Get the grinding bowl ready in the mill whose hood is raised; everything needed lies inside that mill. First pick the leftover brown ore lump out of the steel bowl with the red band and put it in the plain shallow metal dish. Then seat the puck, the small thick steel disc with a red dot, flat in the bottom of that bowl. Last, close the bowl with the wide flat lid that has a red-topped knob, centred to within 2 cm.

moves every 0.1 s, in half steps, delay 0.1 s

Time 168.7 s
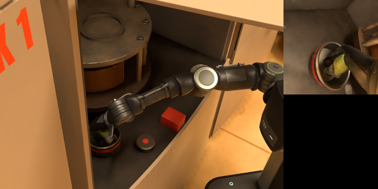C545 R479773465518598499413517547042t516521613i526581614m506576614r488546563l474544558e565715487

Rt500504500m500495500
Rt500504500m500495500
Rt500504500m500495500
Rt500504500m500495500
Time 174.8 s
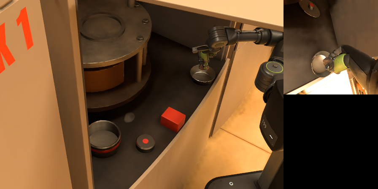C545 R581756557511598484486518597020t517533614i525574614m506565616r488548555l474546551e657716551

hold
hold
hold
hold
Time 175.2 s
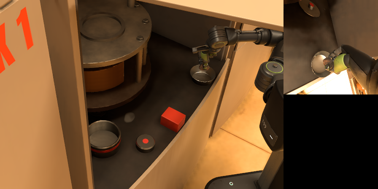C545 R580756557511598484486518597021t517532614i525574614m505564615r488548555l474546551e658716551

R496500499
hold
Rt500514495
hold
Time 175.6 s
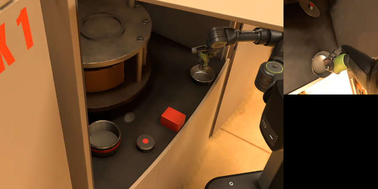C545 R580757557511598484486518597021t517532614i525574614m505564615r488548555l474546551e657716551

hold
R504516501500504500500
R507534504
R508546506500504500500
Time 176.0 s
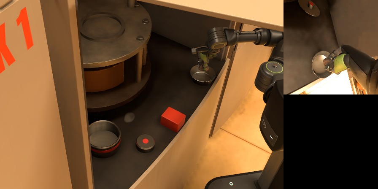C545 R581759558511598483488518598021t517532614i525574614m505564615r488548555l474546551e657716551

R505548505t499516495i500499500
R502548501502502500500t500518494i500498500m500485494
R501544498t500520493i500497500m500484493
R499534496
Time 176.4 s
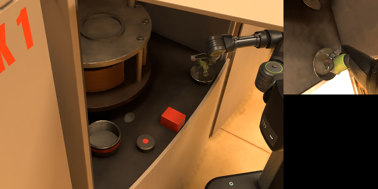C545 R582769559511598484489518598021t516532614i525574614m505564615r488548555l474546551e659715550

R500524498t501515495i500498500m500488495
R500512498t500505499i500499500m500496499
R500504498t500499500i500501500m500501500
Rt501499500i500502500m500501500
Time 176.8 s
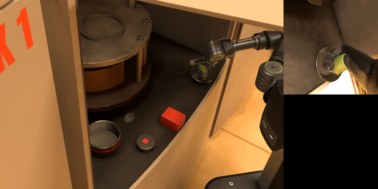C545 R582773559511598484489517598021t516532614i525573614m505564615r488548555l474546551e658715550

Rt501498500i500503500m500501500
Rt501498500i500504500m500502500
Rt500495500i500507500m500507499r500500501l500500501
Rt500489499i501513499m500516498r500498503
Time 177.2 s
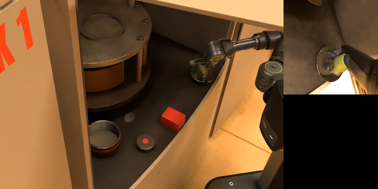C545 R582774559511598484489517598026t516529614i525575614m505567616r488548555l474546551e658715550

Rt500491500i501514499m501513499r500499505l500499502
Rt500495500i501512499r500499503l501498505
Ri501508499m501502500r500500505
Ri501503500m501501500l500500504
